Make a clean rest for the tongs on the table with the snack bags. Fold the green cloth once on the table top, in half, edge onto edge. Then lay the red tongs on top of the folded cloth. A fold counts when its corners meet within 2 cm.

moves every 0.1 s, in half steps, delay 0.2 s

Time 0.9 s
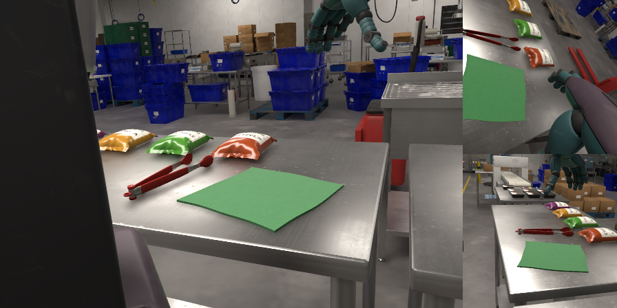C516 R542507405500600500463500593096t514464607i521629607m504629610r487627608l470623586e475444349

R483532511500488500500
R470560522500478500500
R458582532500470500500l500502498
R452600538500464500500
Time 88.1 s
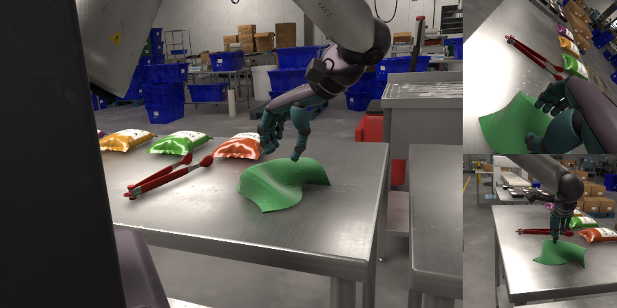C516 R519549425494600505421492560043t515518624i521576625m504576625r487577622l473579609e491453358

R478492533473500461500
R478494533473500461500
R476494532472500460500
R476494532471500462500
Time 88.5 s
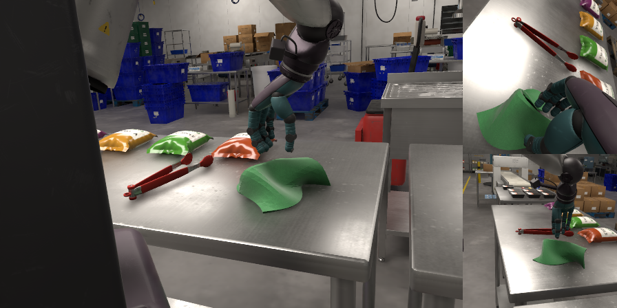C516 R517548430515598488422520559044t515517625i521577625m504577626r487577622l473579609e482450363

R476494532471500462500
R479496530472500460500
R480502528472500460500
R481508526472500460500
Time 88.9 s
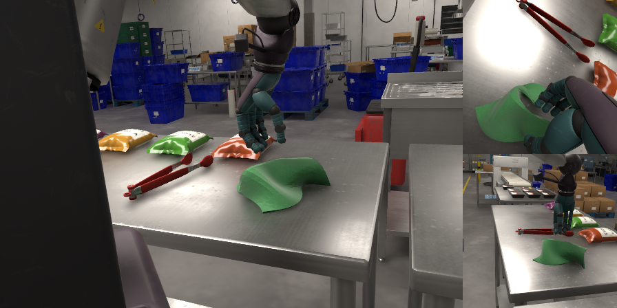C516 R514547435536589472429546554044t515517625i521577625m504577626r487577622l473579609e475450370

R484520521472500462500
R489532517472500462500
R493542510475500466500
R497544505478500470500
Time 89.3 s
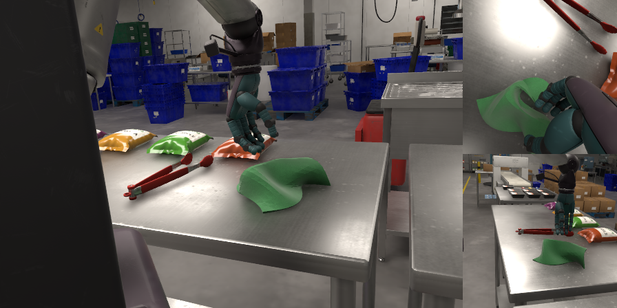C516 R512548439555573458442569544044t515517625i521577625m504577626r487577622l473579609e469453380

R499534502485500478500
R500518500491498486500
R499506497
hold
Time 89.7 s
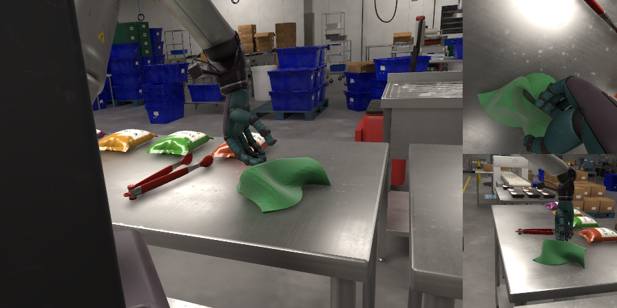C516 R512554440565557450455582535044t515517625i521577625m504577626r487577622l473579609e465458388

hold
hold
R506502492503500506500
R515506485508502511500
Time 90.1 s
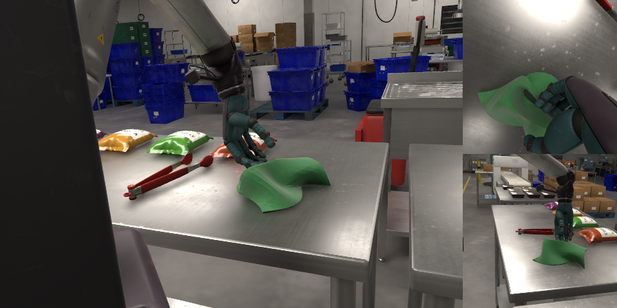C516 R511555440566556450456583534044t515517625i521577625m504577626r487577622l473579609e465458388

R522510480511502517500
R525512479513500518500
R522516480510500515500
R517518484
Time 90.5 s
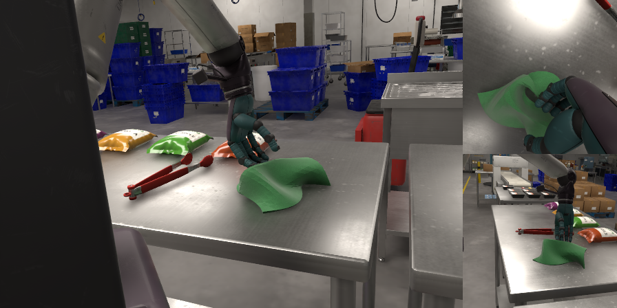C516 R514557437561563453450577538044t515517625i521577625m504577626r487577622l473579609e469457385

R510520490
R506518492
R504512493
hold
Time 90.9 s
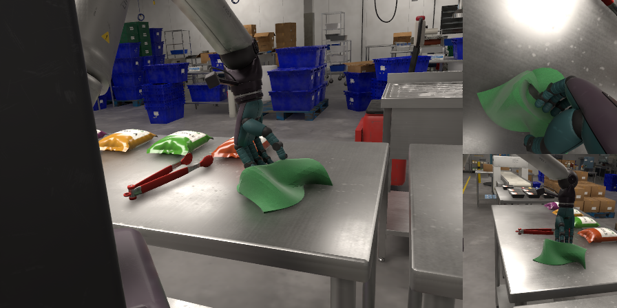C516 R516560436559567454447575540044t515517625i521576625m504577626r487577622l473579609e471457384

hold
hold
R498502499t500507500i500494500m500493500r500493500l500495500
R497504501t500513500i500488500m500487500r500487500l500488500
R495506502t500513500i500488500m500487500r500487500
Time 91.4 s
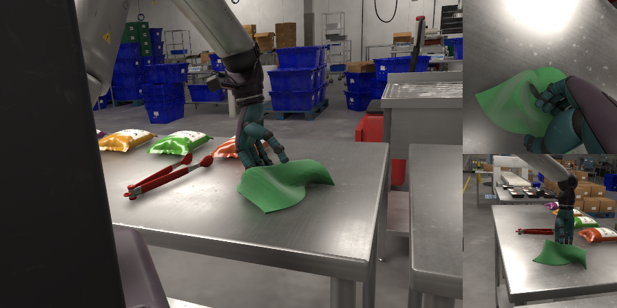C516 R517561435559567454447575540038t515520625i521573625m504573626r487573622l473576609e471457384

R494506503t500512500i500488500m500488500r500488499l500488500
R494506503t500506498i500496499m500497499r500494499
R494508503t502520493i499489496m500494497r500494500l500492500
R495508502t504532486i499482493m500490496r500495500l500494500
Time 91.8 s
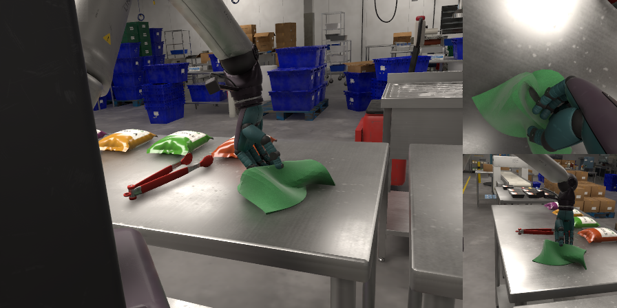C516 R516562436559567454447575540014t515532625i521562626m504560626r487560622l472563609e471458385

R493508501t504532485i499481493m501490496
hold
Ri499482493m501493497r500498500l500498500
Rt504525487i499482493r500498500
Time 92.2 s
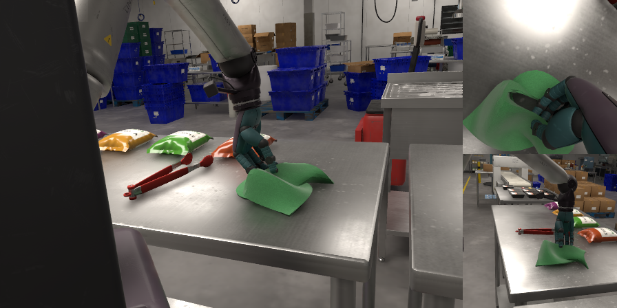C516 R515563437559567454447575540003t515541622i521560625m504557624r487556622l472558609e471458386

Rt504524489i499483494m500493498r500498500
Rt503521491i500484495r500498500l500499500
Rt503518492i500486495m500494498r500498500l500499500
R502490496503500504500t502513495i500488496m500495499r500497500l500498500
R503476490509500509500t501509497i500491497m500496499
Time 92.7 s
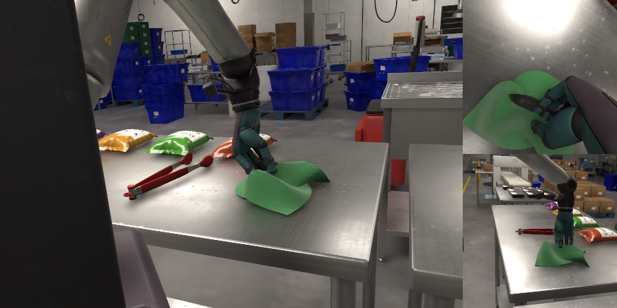C516 R515564437559567455447575540003t515540622i521559626m504556624r487554622l472556609e471458386

R507454483514500517500t501506499i500493498m500497500
R509436475521500525500t501504499i500494498m500498499r500498499
R511424467522500530500t501502500i500495499
R513420459526500532500t501501500i500496499m500499499l500499500
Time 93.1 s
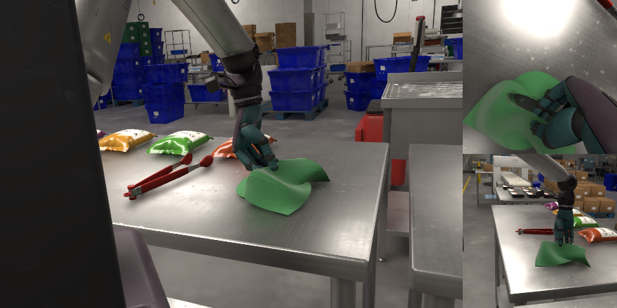C516 R515559436555572458443569544004t515539623i521559626m504556625r487553622l472554609e473455380

R515420451526500532500t500501500m500499500
R518424446526500532500t500501500i500497499
R518428441523500533500t500501500
R519430440523500533500i500498500
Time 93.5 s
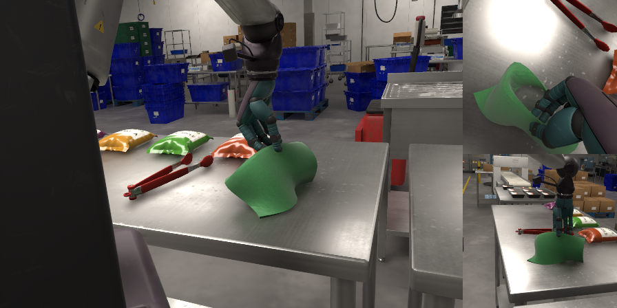C516 R517547429541586470432551552005t515537624i521558626m504556625r487552622l472553609e475448365

R520434442522500530500t500501500
R518440446520500527500r500499500
R516450454517500523500r500498500l501499500
R511460463513500518500i500498499
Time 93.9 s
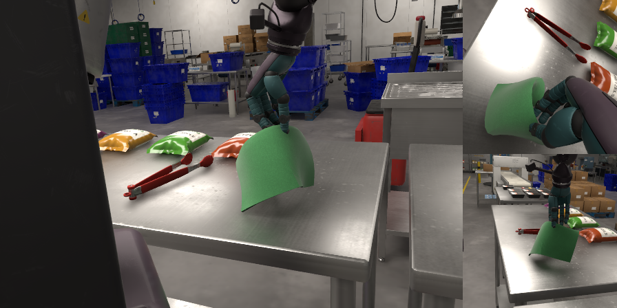C516 R519536420524595482424530558005t515537624i521558626m504555625r487552622l472553609e475445355

R507472474509500514500
R503484486505500507500
Rt500501500
hold
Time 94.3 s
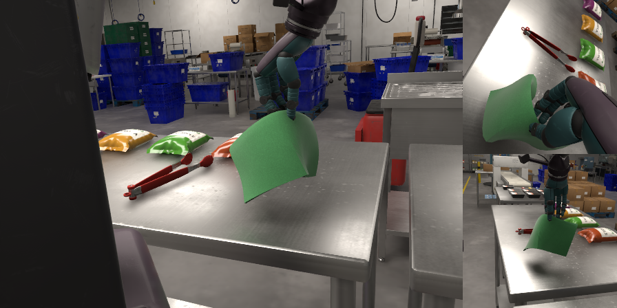C516 R521530415514598490422518559005t515537624i521558626m504555625r487551622l473552609e475445352

hold
hold
hold
R499500497
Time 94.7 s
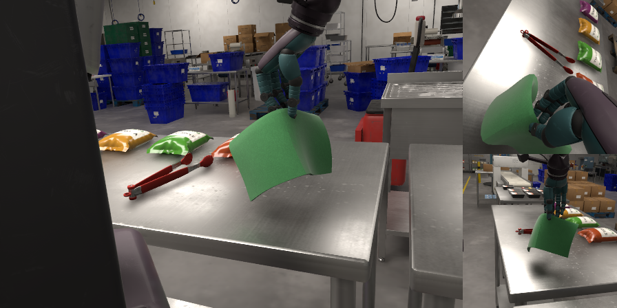C516 R521529415514599490421517560005t515536625i521558626m504555625r487551622l473552609e476445352

hold
hold
hold
hold
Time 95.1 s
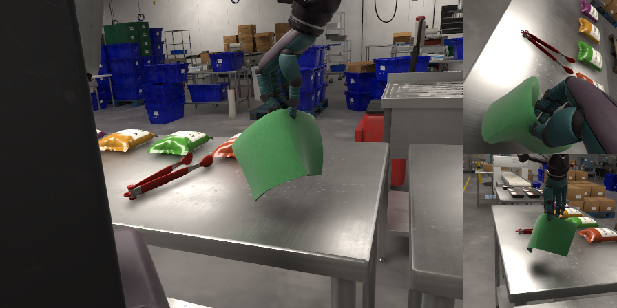C516 R521529415514599490421517560005t515536625i521558626m504555625r487551622l473552609e476445352

hold
hold
hold
hold
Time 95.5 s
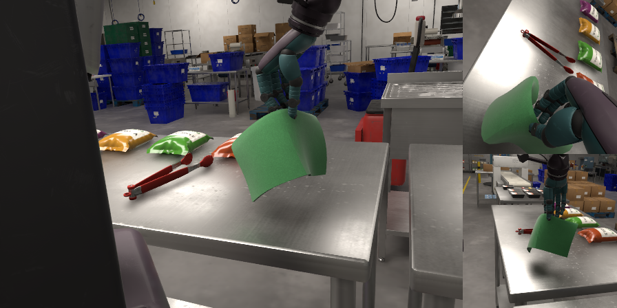C516 R521529414514599490421517560005t515536625i521558626m504555625r487551622l473552609e476445352

hold
hold
hold
hold
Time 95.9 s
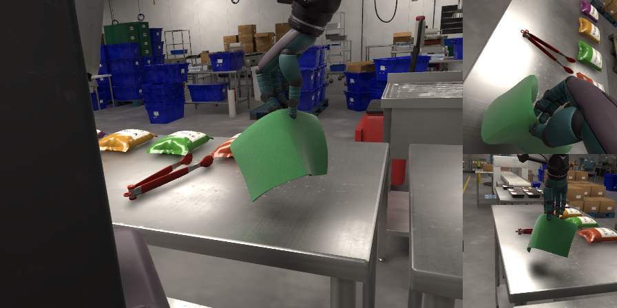C516 R521529414514599490421517560005t515536625i521558626m504555625r487551622l473552609e476445352

hold
hold
hold
hold
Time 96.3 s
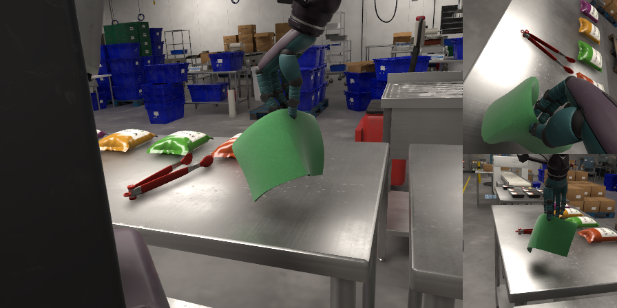C516 R521529414514599490421517560005t515536625i521558626m504555625r487551622l473552609e476445352

hold
hold
hold
hold
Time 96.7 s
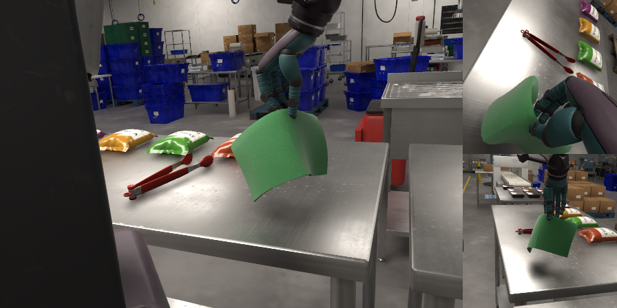C516 R521529414514599490421517560005t515536625i521558626m504555625r487551622l473552609e476445352

hold
hold
hold
hold
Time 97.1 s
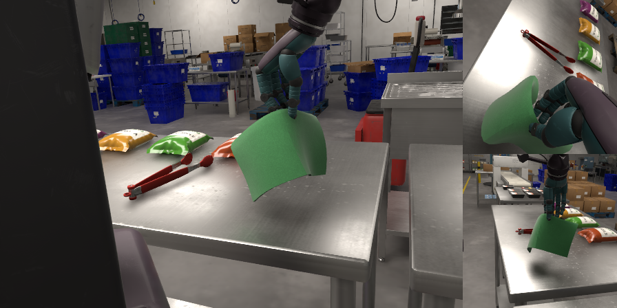C516 R521529414514599490421517560005t515536625i521558626m504555625r487551622l473552609e476445352

hold
hold
R497486489505502496500
R493474478509502487500
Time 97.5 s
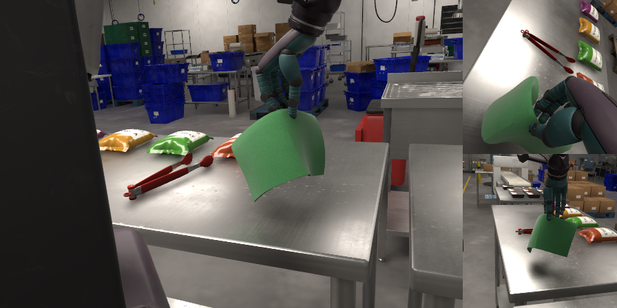C516 R521529414514599490421517560005t515536625i521558626m504555625r487551622l473552609e476445352

R486466458516504479500
R481468442520504472500
R476478430523504469500
R474492425524504468500
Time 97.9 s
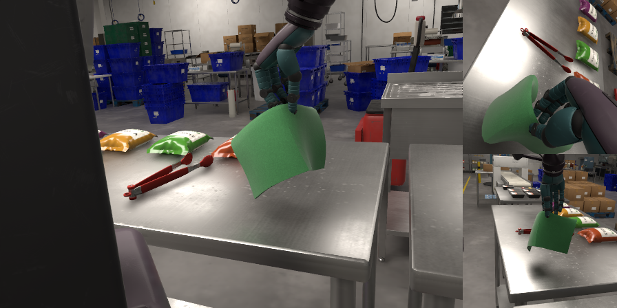C516 R520526411521598495424519562005t515536625i521557626m504555625r487551622l473552609e466441345

R474500429521502470500
R479504437518502475500
R484504450515502481500
R487504461510502485500
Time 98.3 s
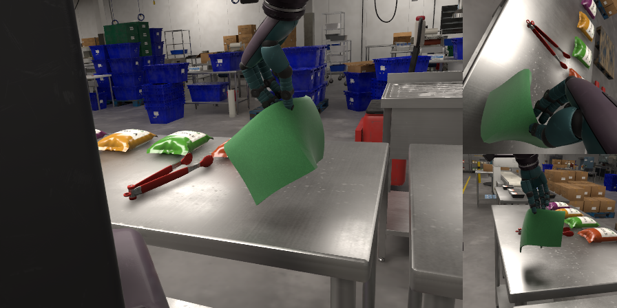C516 R517524399538592508429524566005t515536625i521557625m504555625r487551622l473552609e448439335

R493502476506502489500
hold
hold
hold
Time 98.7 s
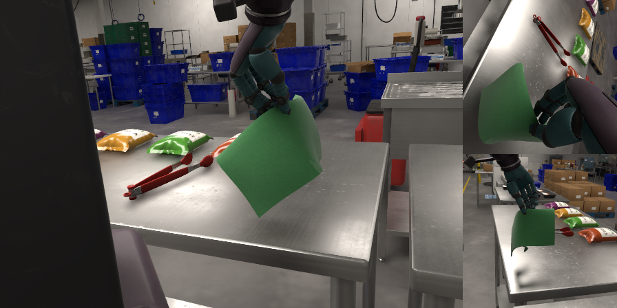C516 R515524393546588513432526568005t515536625i521557625m504555625r487551622l473552609e440439332

hold
hold
hold
hold
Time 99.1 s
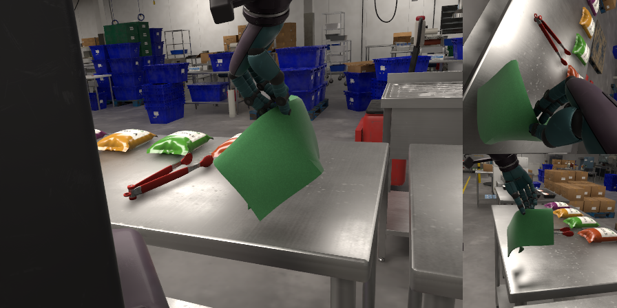C516 R515524393547588512432526569005t515536625i521557625m504555625r487551622l473552609e440439332

R502500501502500501500
hold
hold
R500498500
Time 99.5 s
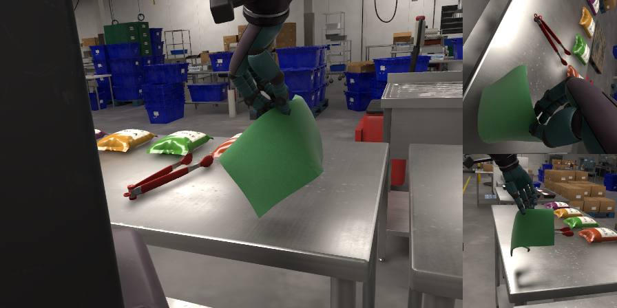C516 R515524393546588513432526569005t515536625i521557625m504555625r487551622l473552609e440439332

hold
hold
R500500500
hold
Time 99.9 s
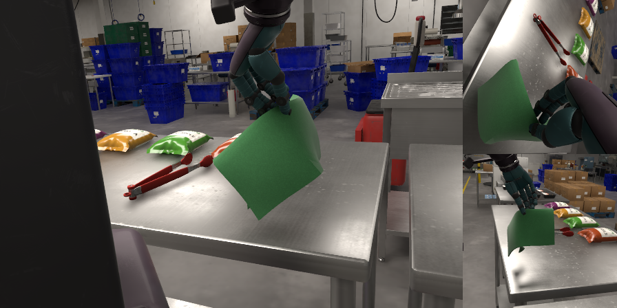C516 R515524393546588513432526569005t515536625i521557625m504555625r487551622l473552609e440439332

hold
hold
hold
hold
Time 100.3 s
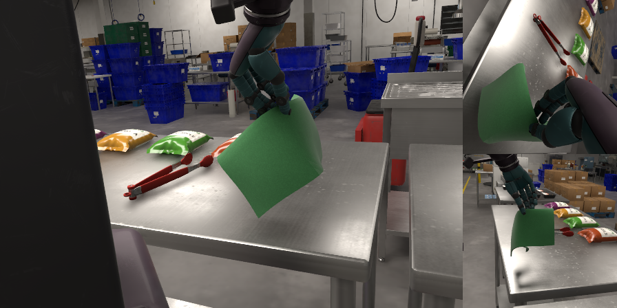C516 R515524393546588513432526569005t515536625i521557625m504555625r487551622l473552609e440439332

hold
hold
hold
hold
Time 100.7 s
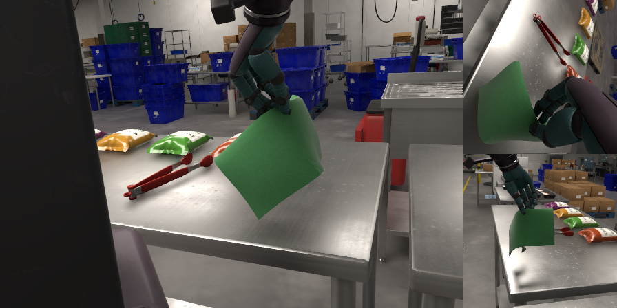C516 R515524393546588513432526569005t515536625i521557625m504555625r487551622l473552609e440439332

hold
hold
hold
hold
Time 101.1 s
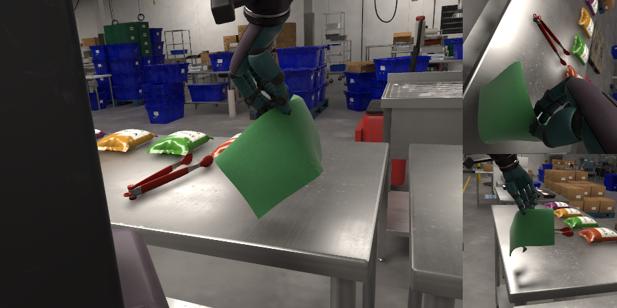C516 R515524393546588513432526569005t515536625i521557625m504555625r487551622l473552609e440439332

hold
R501498507504498514500
R502496517508496527500
R504496522511494538500
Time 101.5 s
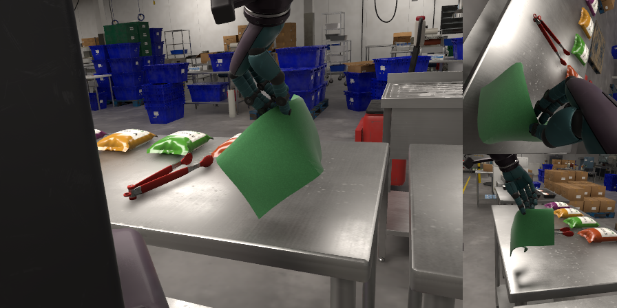C516 R515524393546588513432525569005t515536625i521557625m504555625r487551622l473552609e441439332

R505498525511494542500
R505498525511494542500
R505498525511494542500
R503498524511494542500
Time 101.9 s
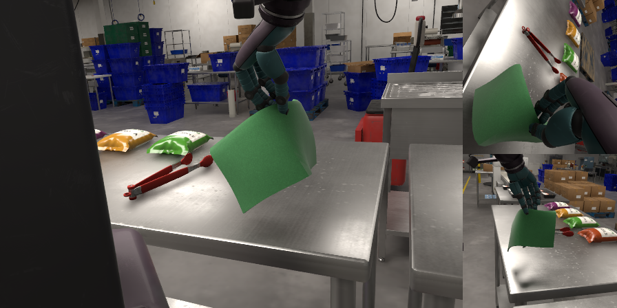C516 R515524397526594520426507567005t515536625i521557625m504555625r487551622l473552609e453439337

R503498524513494543500
R503498524513494543500
R503498524513494543500
R503500524511494542500
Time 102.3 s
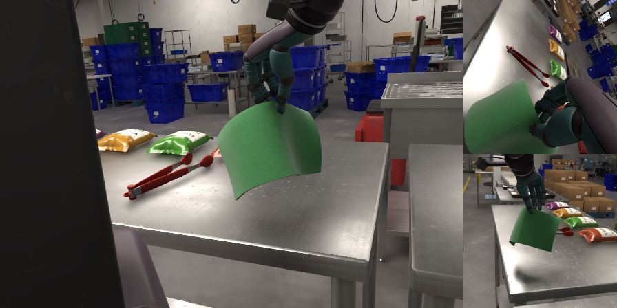C516 R514524402499596528426481564005t515536625i521557625m504556625r487550622l473552609e466441343

R503500524510494544500
R502500526513494543500
R502500526513494543500e580532516
R502502526513494543500
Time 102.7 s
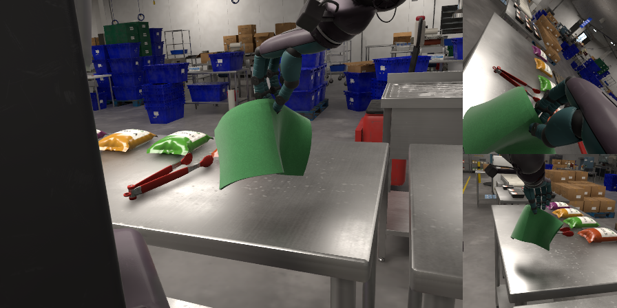C516 R514523406477592532430461560005t515536625i521557625m504556625r487550622l473552609e479445347

R503502524513494543500
R501502523511494542500
R501502523510496540500
R499502515507496529500
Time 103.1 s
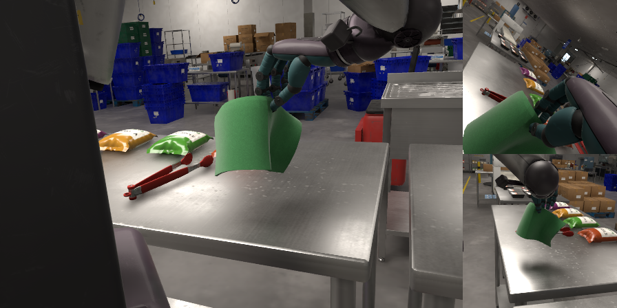C516 R514523411454580538441440554005t515536625i521557625m504556625r487550622l473552609e492451350

R498500508505498516500
hold
hold
hold
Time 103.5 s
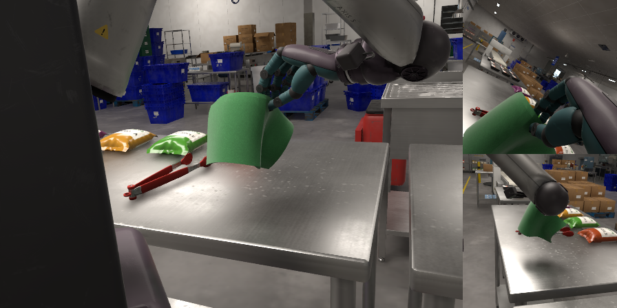C516 R514523414441570539450430550005t515536625i521557625m504556626r487550622l473552609e497455351

hold
hold
R497500501
R496500500
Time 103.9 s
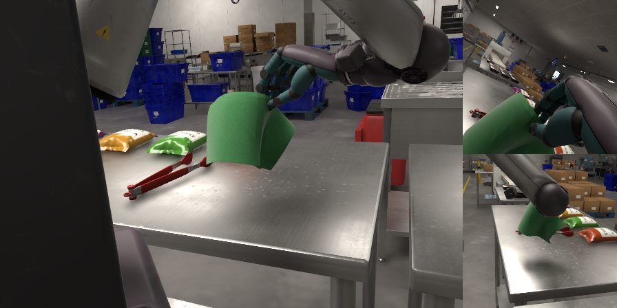C516 R513523414441570540450429550005t515536625i521557625m504556626r487550622l473552609e497455351

hold
hold
hold
hold
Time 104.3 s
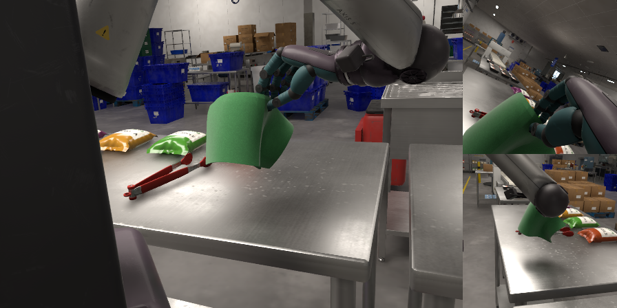C516 R513523414441570540450429550005t515536625i521557625m504556626r487550622l473552609e497455351

hold
hold
hold
hold
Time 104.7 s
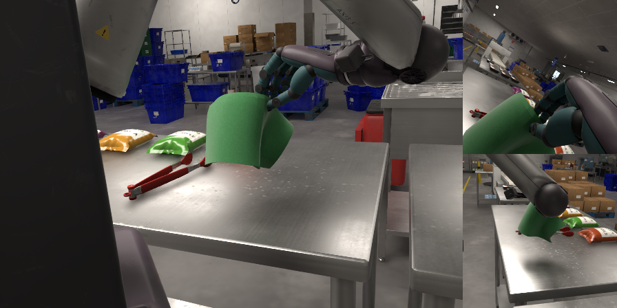C516 R513523414441570540450430550005t515536625i521557625m504556626r487550622l473552609e497455351

hold
hold
hold
hold
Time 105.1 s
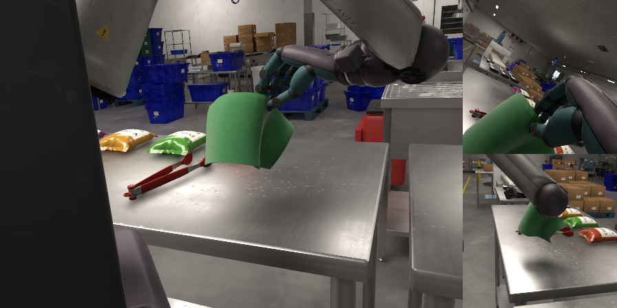C516 R513523414441570540450430550005t515536625i521557625m504556626r487550622l473552609e497455351

R499500518502502501500
R500502538504502502500
R501504562506502501500
R502504576506504501500
R505506584508504502500
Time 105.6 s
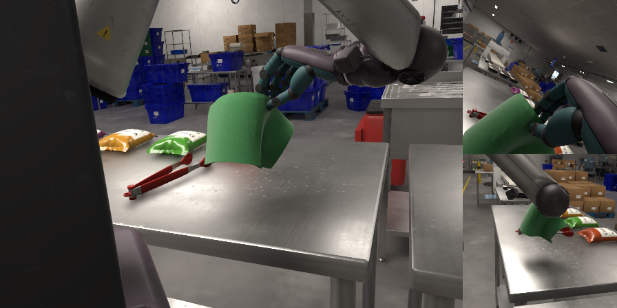C516 R513524417441569541451429550005t515536625i521557625m504556626r487550622l473552609e498456353

R504506586508504502500
R504506586508506502500
R503506588508506502500
R501508587508506502500
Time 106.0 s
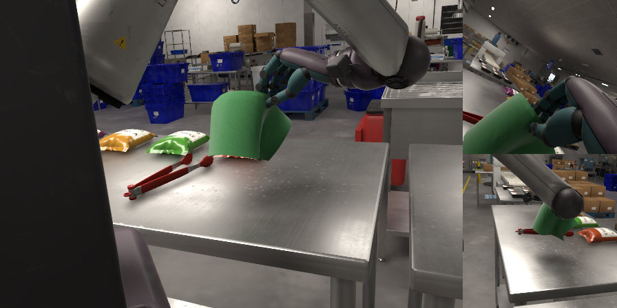C516 R514525432441567545452426548005t515536625i521557625m504556626r487550622l473552609e502461358

R501512587
R499516586504502500500
R499522581
R504536564
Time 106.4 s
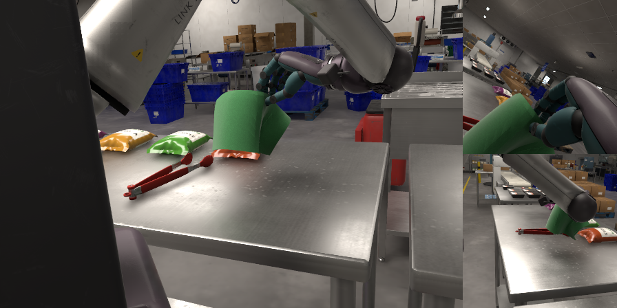C516 R515527448441565549454424546005t515536625i521557625m504556626r487550622l473552609e506466365

R511548538502502501500
R521552500
R529548463
R532546440
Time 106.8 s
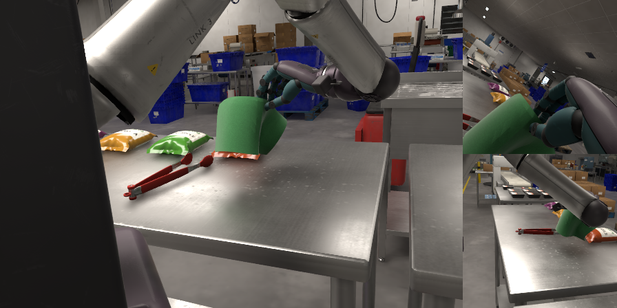C516 R516533457441564549455423546005t515536625i521557625m504556626r487550622l473552609e510474370

R532546431
R531548430497502496500
R530548432497502494500
R528546436496502491500e510506485
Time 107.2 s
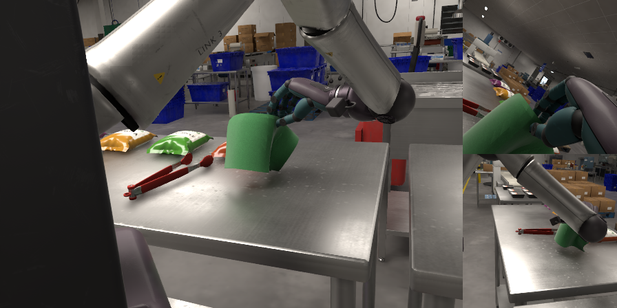C516 R522541448441564550455423546005t515536625i521557625m504556626r487550622l473552609e514477367

R524542443496502491500
R519536451495502493500
R515528463497502494500
R508518477
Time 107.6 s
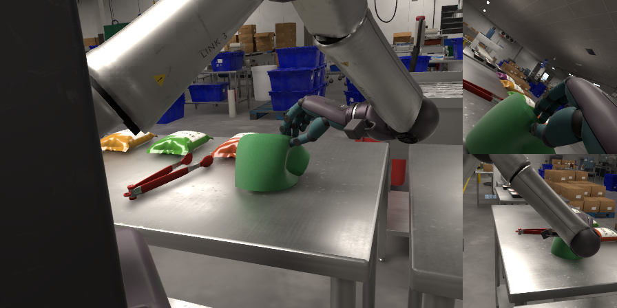C516 R527549438445568549452426548005t515536625i521557625m504556626r487550622l473552609e516478364

R502508488
hold
hold
hold
